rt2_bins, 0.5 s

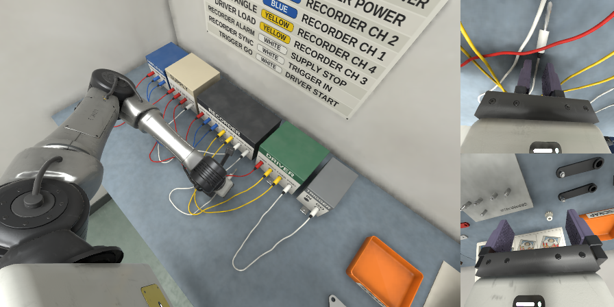R 356 -446 957, 0 0 -100, 0 100 0, 94. L 324 246 850, 21 4 -98, 21 -98 0, 22. Base. Head 50 62. Camera 202 49 1509, 30 36 -88, 77 -64 0

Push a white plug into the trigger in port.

0 128 128 128 128 128 128 0 139 130 121 128 128 128 194 128 128 128 128 128
